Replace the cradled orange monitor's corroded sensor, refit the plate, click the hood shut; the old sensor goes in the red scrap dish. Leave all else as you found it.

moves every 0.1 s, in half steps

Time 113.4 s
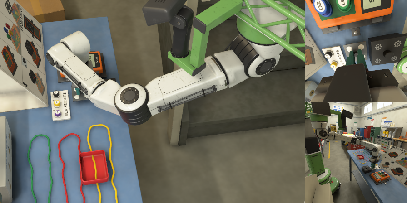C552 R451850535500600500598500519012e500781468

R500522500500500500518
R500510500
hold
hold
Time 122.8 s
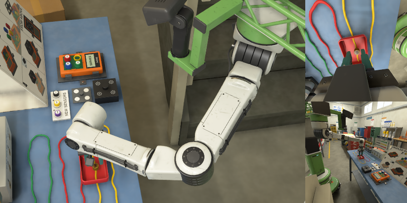C552 R469845461500600500598500519030e541778419

R469468555
R460486574
R452498585
R449500587e429496557
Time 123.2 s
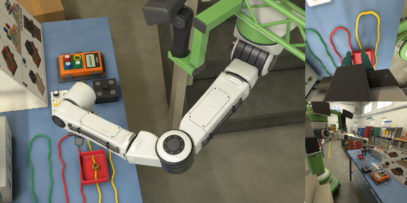C552 R459842477500600500598500519030e528777427

R447500588
R447498588
R447500588
R450498589
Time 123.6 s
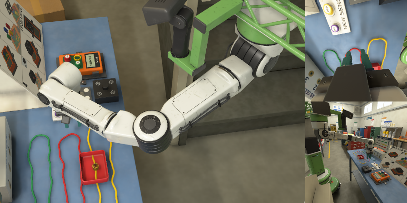C552 R448842496501600500598499519030e513777442

R450498589e445492580
R450498589e450488582
R452500585e455492586
R455500579e463496584
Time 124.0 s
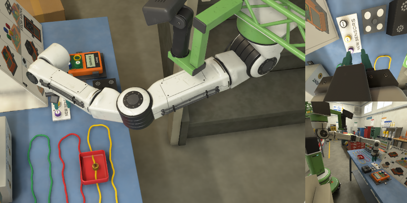C552 R437842514501600500598499519030e502775460

R467500558
R480500537
R491498517
hold
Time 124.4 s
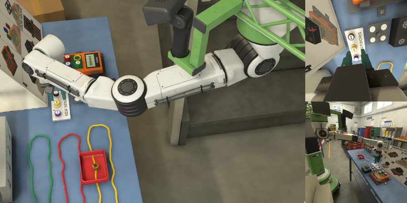C552 R433842522500600500598500519030e498775471

hold
hold
hold
R497510499
R493518500
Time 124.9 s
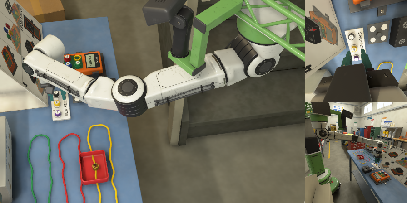C552 R433843521500600500598500519030e498775471

R491524501
R493522500
R495520499
R497518499
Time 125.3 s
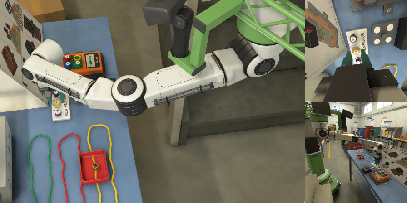C552 R431847521500600500598500519030e498777473

R500516500
R500512500
R500506500
hold
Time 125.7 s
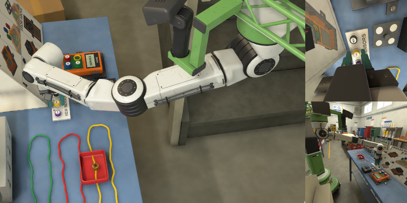C552 R431850521500600500598500519030e498779474

hold
R502500499500502500470
hold
R500500500500500500500
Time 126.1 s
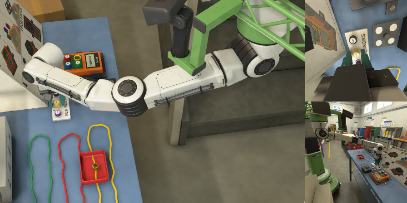C552 R431850521500600500598500518030e498779474

hold
R500498500
hold
hold
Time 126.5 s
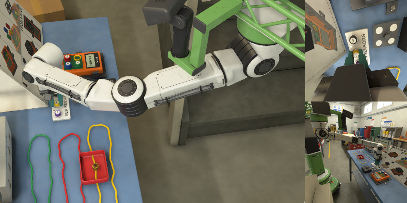C552 R431850521500600500598500519018e498779474

hold
R500492500
R500478500
R500466500
R502464499
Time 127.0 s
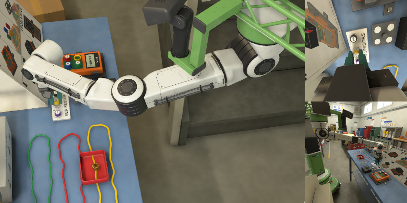C552 R431846521500600500598500519018e498777473

R502472499
R500486500
hold
hold
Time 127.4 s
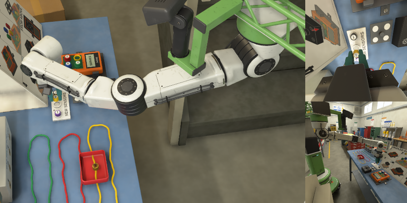C552 R431843521500600500598500519018e497776472

R503488510e497488502
R506476522e496480505
R513464546
R519460570
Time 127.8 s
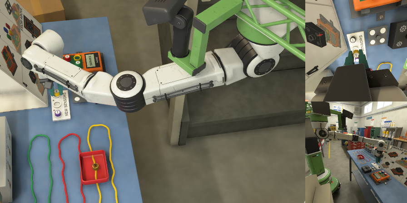C552 R432838526500600500598500519018e496773474

R525470587
R529486594
R528496597
R526500598e491496568
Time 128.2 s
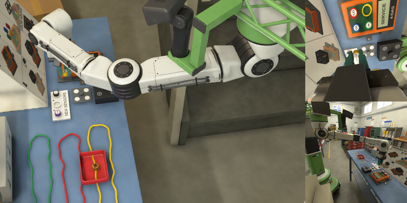C552 R438834546500600500598500519018e494771485

R527500600e494496570
R527500595e498496568
R522502582
R516506564
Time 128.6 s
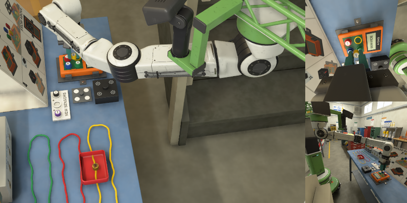C552 R443835566500600500598500519018e493771501

R510518538
R505532516
R500528504
R499516503
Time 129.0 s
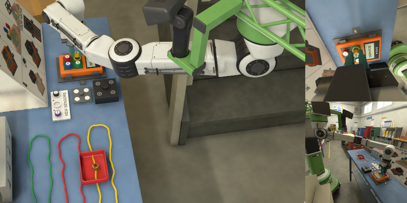C552 R444840572500600500598500519018e494773506

R500506500
hold
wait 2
R500500500
R502502499
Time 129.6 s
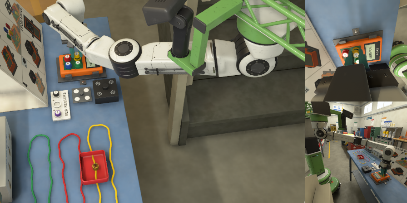C552 R444841572500600500598500519018e494774506

R502504499
R502506499
R500508500
R500508500
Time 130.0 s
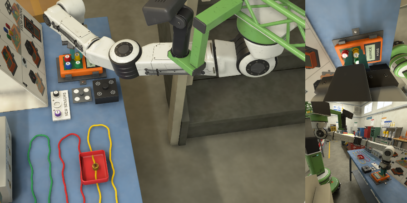C552 R444842572500600500598500519018e494775506

R500506500
R500506500
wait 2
R500502500500500500514
R500502500500500500508
hold
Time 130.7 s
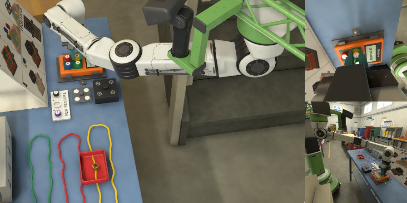C552 R444844572500600500598500519018e494775506

hold
hold
hold
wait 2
R500496500
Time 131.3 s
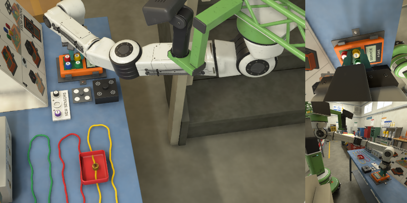C552 R444844572500600500598500519026e494775506

R500484500
R501472497
R503466489
R506466474500500500506
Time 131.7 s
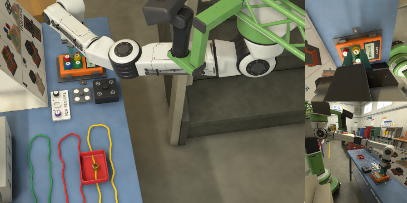C552 R444839571500600500598500519026e494773504

R511476447e495488436
R514488425e499494415
R517498409e505502405
R519502406
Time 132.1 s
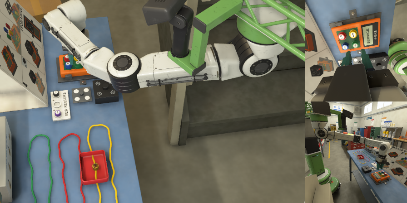C552 R447836556499600500598501519032e494772487

R519502406
R518504411
R513518430
R509534451
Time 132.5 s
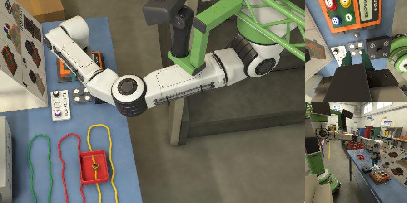C552 R451838538500600500598500519032e498775470

R506538474
R503532489
R501518497e499502503
hold
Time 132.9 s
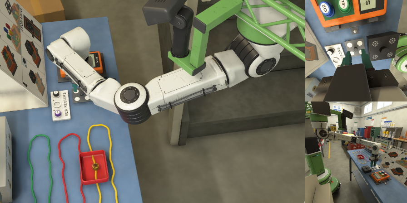C552 R452845534500600500598500519032e500778467

hold
hold
R499510503
R499520503
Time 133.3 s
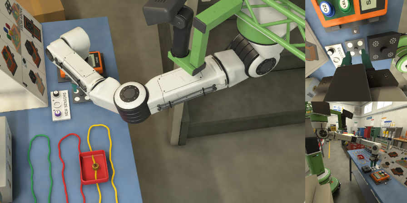C552 R451845534500600500598500519032e500778468

R500524500
R500524500
R498522501
R500518500
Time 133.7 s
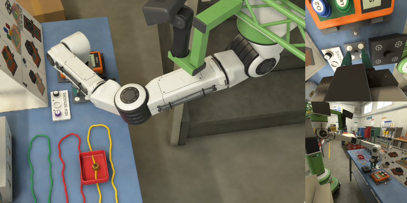C552 R451851535500600500598500519032e500781469

R500510500
hold
hold
R502498499500500500468
hold
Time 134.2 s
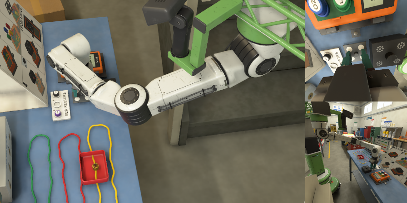C552 R451852535500600500598500519032e500782469

hold
hold
hold
hold
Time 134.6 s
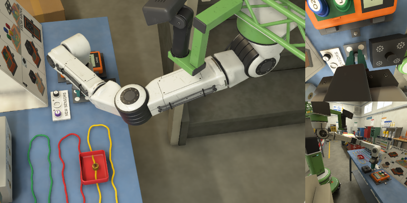C552 R451852535500600500598500519012e500782469

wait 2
R500498500
R500486500
R500472500
R500464500
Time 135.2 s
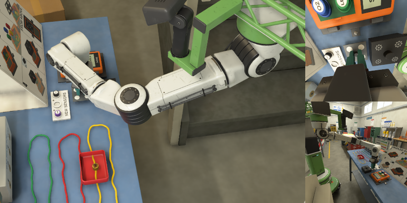C552 R451849535500600500598500519012e500781468

R500468500
R500480500
R500492500
hold
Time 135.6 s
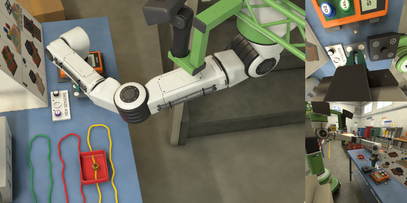C552 R451845535500600500598500519012e500779468

hold
R499486510
R494470522
R486454543e481468539
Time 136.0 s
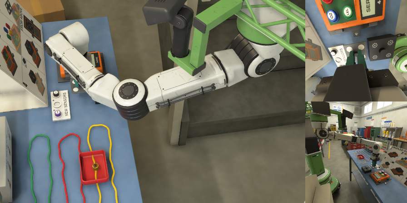C552 R450840538500600500598500519012e499777470

R478448566e474462563
R471460586e476470586
R469480594e480482602
R468492592
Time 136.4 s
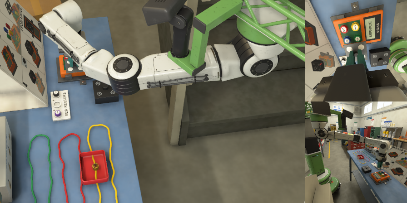C552 R444833556501600500598499519012e493771487

R472500583
R482512557
R492522530
R496522509
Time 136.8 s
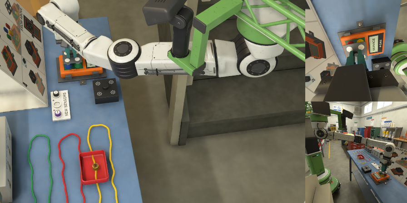C552 R440836567500600500598500519012e493771503

R499516503
R500508500
hold
R502500499
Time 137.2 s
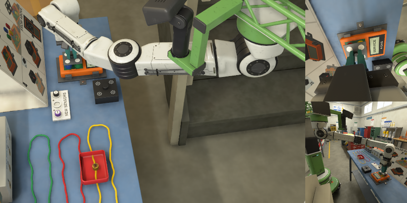C552 R440838567500600500598500519012e493772504

hold
hold
R500500500
R500502500
R502504499
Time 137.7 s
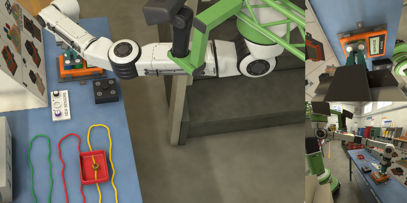C552 R440839567500600500598500519012e493772504

R502506499
R502506499
R500504500
R500504500
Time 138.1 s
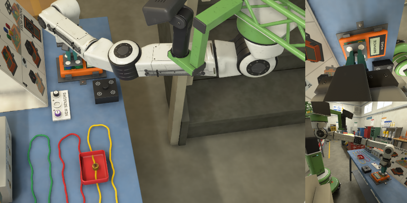C552 R441840567500600500598500519012e494773503

hold
hold
R500502500500500500526
hold
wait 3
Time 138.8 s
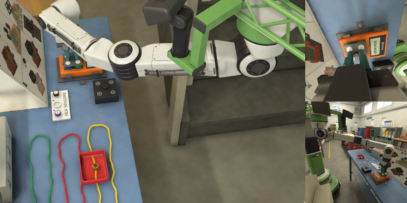C552 R441840567500600500598500519026e494773504

hold
hold
hold
R502490499
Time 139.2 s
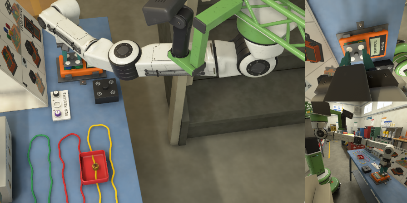C552 R441840567500600500598500519038e494773504

R503476498
R510468490
R524470477
R543482459e498494429
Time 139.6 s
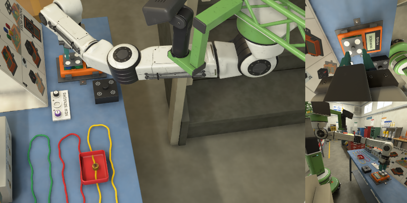C552 R444834563500600500598500519038e493772498

R562496443e506506406
R575506434e513512398
R579510429
R578510427
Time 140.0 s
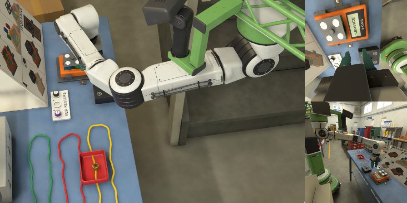C552 R460835549499600500598501519038e496773477

R576510428
R567510440e527508427
R548508459e520504451
R527502475
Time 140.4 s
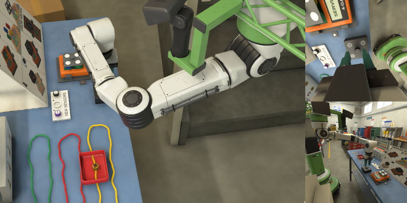C552 R472837538499600500598501519038e502776461

hold
hold
hold
R500512500
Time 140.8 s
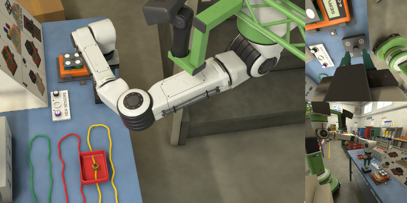C552 R473837537500600500598500519038e502776460

R499522498
R499528498
R501526497
R502524499
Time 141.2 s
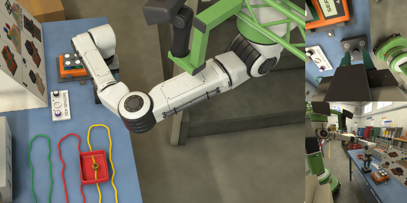C552 R473843537500600500598500519038e503779460

R500520500
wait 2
R500500500
R500500500500500500462
hold
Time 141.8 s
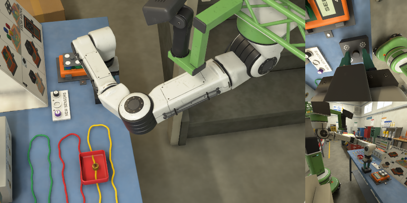C552 R473845537500600500598500519038e503781460

hold
hold
hold
hold
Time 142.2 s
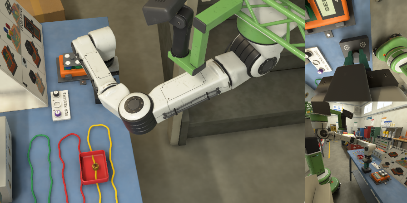C552 R473845537500600500598500519020e503781460

R500494500
R500486500
R500474500
R500460500
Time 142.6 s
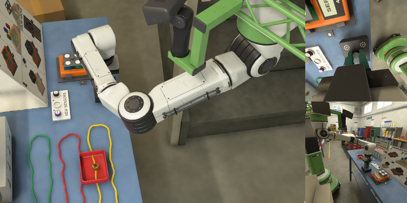C552 R473842537500600500598500519020e503780460

R502456499e494472497
R502466499
R500482500
hold
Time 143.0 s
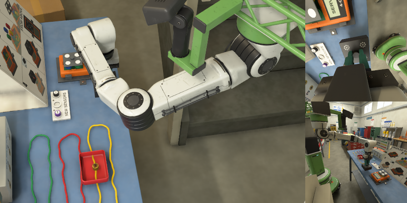C552 R473835537500600500598500519020e502775460

R500498500
hold
hold
R492484507
R484468516
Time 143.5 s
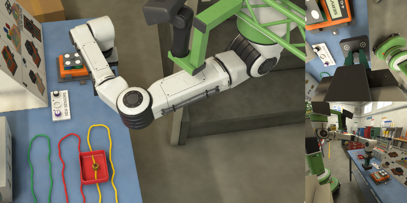C552 R472833538500600500598500519020e502775460

R464454534
R448450553
R432464567e468466581
R424484572
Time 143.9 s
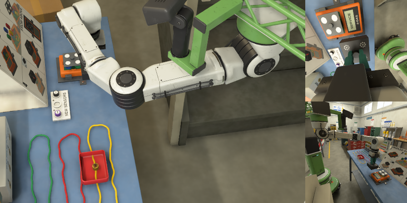C552 R459825550501600500598499519020e496769473

R419494576
R421500575
R433506564
R447514549
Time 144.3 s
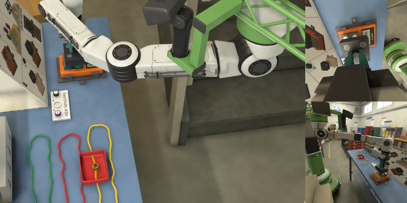C552 R444825564501600500598499519020e492767496

R468532528
R486546508e504518519
R495540499e502512503
R499524498
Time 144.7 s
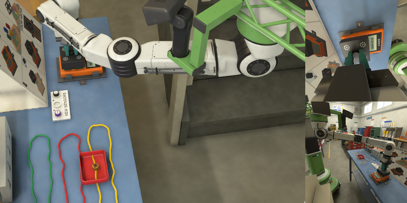C552 R441833566500600500598500519020e493769502

hold
R502502499
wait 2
R500500500
R500502500
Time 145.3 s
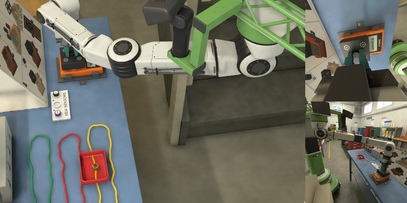C552 R441834566500600500598500519020e493770502

R502504499
R502506499
R500504500
R500502500
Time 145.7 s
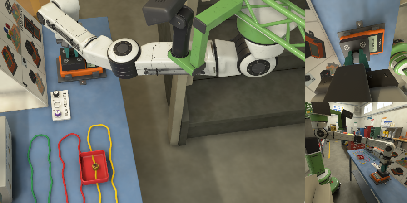C552 R441835566500600500598500519020e493770502

R500504500
hold
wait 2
R500502500
R500506500
